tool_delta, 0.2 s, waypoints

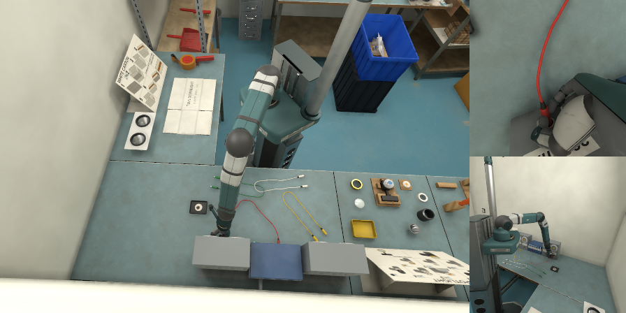R -99 1228 187, -65 55 -53, 62 78 5, 4, tips 22 33 106, 18 58 106, 7 45 62. Base. Camera 1267, 1 88 47, 100 -1 0

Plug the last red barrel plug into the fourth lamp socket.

R501499500500500500508t498493502i499508501m500499505
